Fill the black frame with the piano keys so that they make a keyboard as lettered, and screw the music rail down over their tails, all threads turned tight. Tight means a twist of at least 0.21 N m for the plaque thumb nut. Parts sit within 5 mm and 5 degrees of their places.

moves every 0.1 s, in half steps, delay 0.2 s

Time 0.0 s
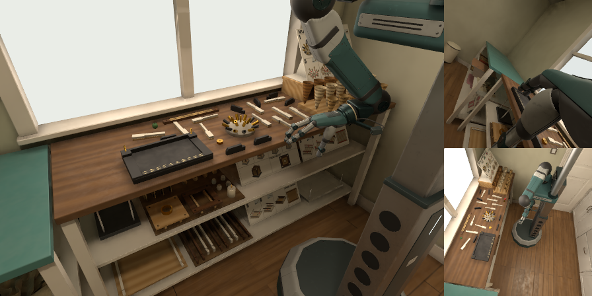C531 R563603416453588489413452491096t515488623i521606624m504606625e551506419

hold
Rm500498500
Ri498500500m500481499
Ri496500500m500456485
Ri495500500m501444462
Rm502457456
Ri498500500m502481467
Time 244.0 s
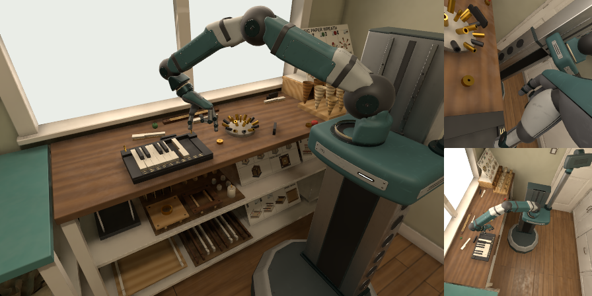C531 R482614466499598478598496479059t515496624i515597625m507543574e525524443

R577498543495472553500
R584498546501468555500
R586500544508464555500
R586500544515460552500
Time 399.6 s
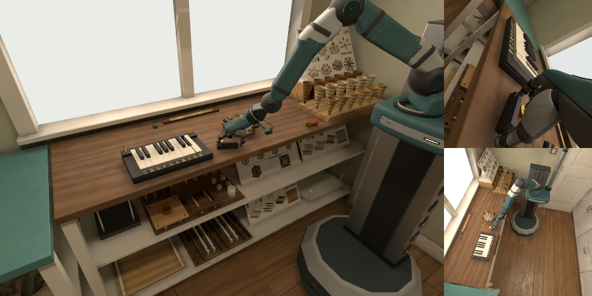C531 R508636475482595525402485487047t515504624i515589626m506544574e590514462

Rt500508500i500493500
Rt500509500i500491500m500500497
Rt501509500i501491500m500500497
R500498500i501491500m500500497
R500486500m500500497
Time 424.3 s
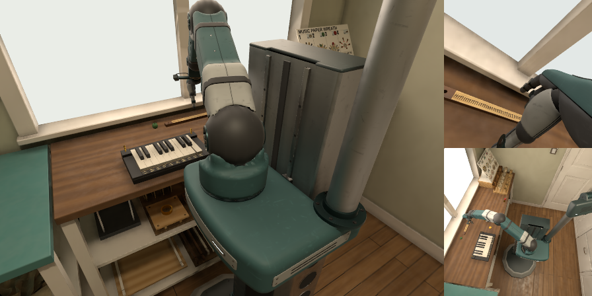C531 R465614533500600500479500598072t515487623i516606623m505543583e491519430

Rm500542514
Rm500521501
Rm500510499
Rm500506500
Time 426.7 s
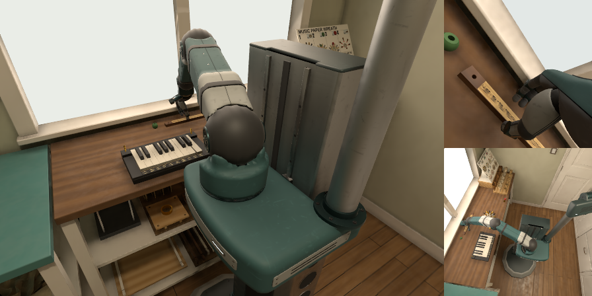C531 R454637537518598511448500585040t516520624i521574625m504574625e484539436

R500502500
Rt499504500i500496500m500496500
Rt499512500i500488500m500488500
hold
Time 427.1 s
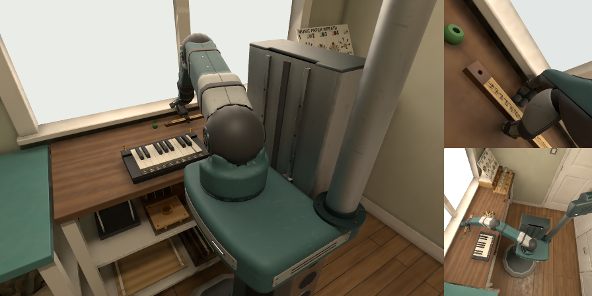C531 R454639537518598511448500585039t516520624i521574625m504574625e484540437

Rt500504500i500498500m500499500
Rt501509498i500494498m500498499
Rt502513496i500492497m500496498
R500498500
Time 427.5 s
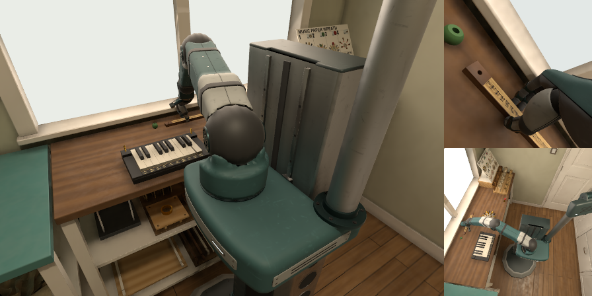C531 R454639537518598511448500585022t515529624i521566625m504567625e484540437

R500486500t501512497i499491498
R500470500m500495499
R500462500t501512497
R500460500t501513496i500491497
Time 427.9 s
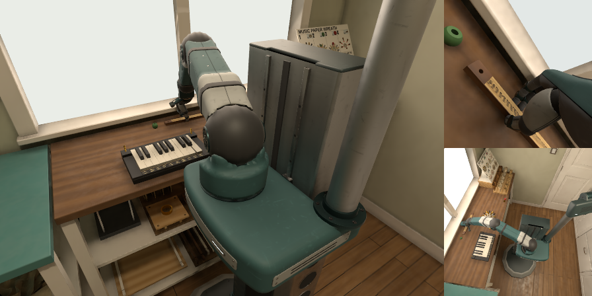C531 R454636537518598511448500585019t515530624i521564625m504565625e484538436

R501474498t501514496
Rt501515495i500490497m500495498
Rt501517495i500489497
Rt502518494m500494497
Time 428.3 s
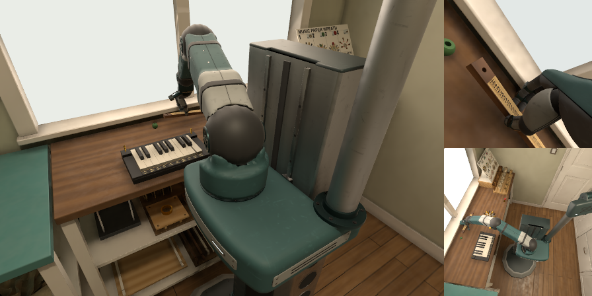C531 R454630537518598511448500585019t515530624i521564625m504565625e484534435

hold
B507500495
B521500486
B536499476
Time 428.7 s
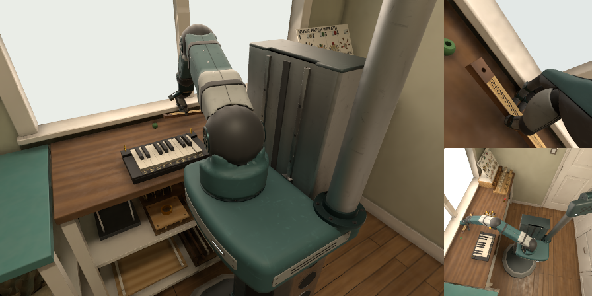C531 R454631537518598511448500585019t515531624i522564625m504565625e484534435

R497498498 B547499468
B554498464
B556498462
B553498464
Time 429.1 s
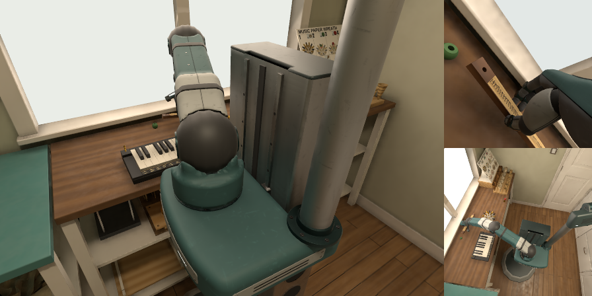C531 R453630533519598509456500590019t515531624i522564625m504565625e473534429

B546499470
B534499479
B518500488
R502500501t501517495i499488496
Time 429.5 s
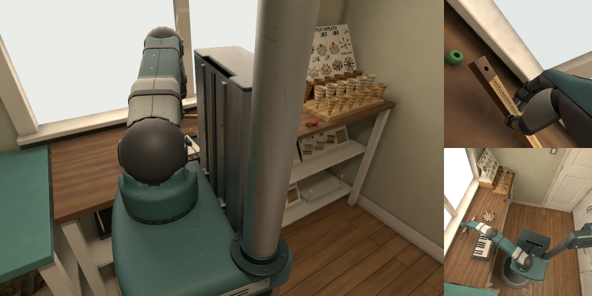C531 R451630529520598507464500593018t515531624i522564625m504564625e462534423

hold
hold
hold
hold
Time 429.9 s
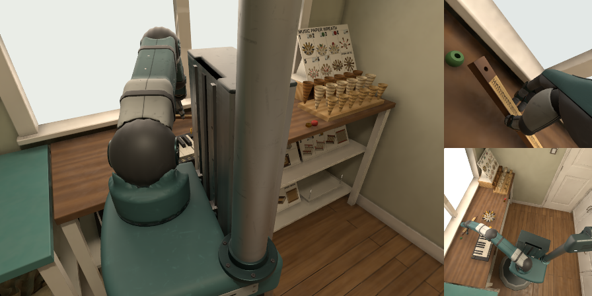C531 R451630529520598507465500594018t515531624i522564625m504564624e461534423

hold
hold
hold
R501464498499502502500t501521493i499486495m501494498
R500426496498506503500t502522492i498485495m501493498
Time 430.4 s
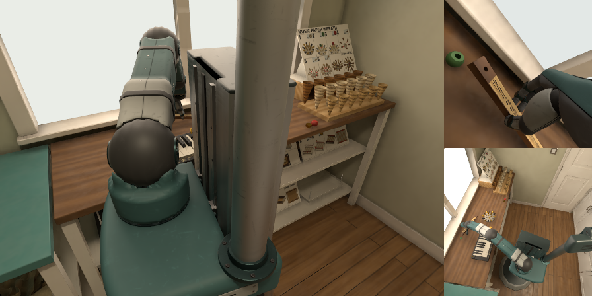C531 R451630529520598507465500594018t515531624i522564625m504564624e461534423

R501402491492514509500t502523492i498483494m501492498
R500400486483524515500
R502414482478532519500
R503432476477538521500
